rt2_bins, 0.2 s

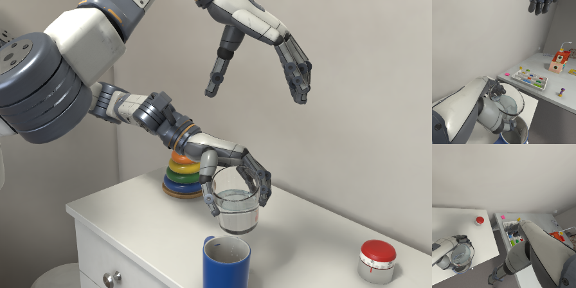R 525 -81 1179, 0 0 -100, 100 0 0, 96, tips 15 -12 123, 21 106 124, 4 106 125, -13 107 122, -28 104 102. L 517 -22 969, 25 -67 -70, -97 -15 -21, 62, tips 15 -7 124, 21 -84 125, 4 -86 125, -12 -87 122, -28 -82 109. Camera 459 -736 1383, 2 92 -40, 100 -1 3

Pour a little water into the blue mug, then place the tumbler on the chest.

0 128 128 128 128 128 128 0 128 128 128 128 128 128 128 128 128 128 128 128 128 128 128 131 133 128 101 139 127 128 128 128 128 128 128 128 128 128 128 128 128 128 128 128 128
